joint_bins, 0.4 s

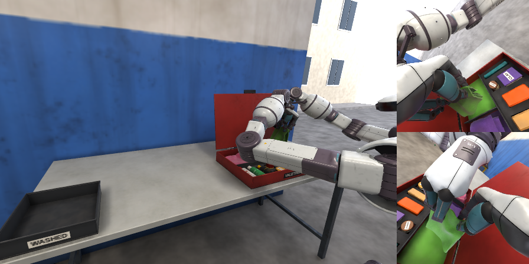R joints 121 32 -57 81 103 -88 -40, 814 -67 1049, 6 2 -100, 0 100 2, 3, tips 23 39 155, 31 64 155, 5 61 155. L joints 120 27 -59 97 93 -80 -24, 732 -66 1047, 17 -1 -98, 0 100 -1, 4, tips 20 -42 154, 31 -65 155, 6 -68 156. Torso joints 278. Base. Camera -117 974 1361, 87 -40 -28, -41 -91 2

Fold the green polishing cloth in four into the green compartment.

127 136 133 124 131 121 118 0 128 128 128 128 128 128 128 128 128 133 114 123 118 124 131 132 0 128 128 128 128 128 128 128 128 128 128 128 128 128
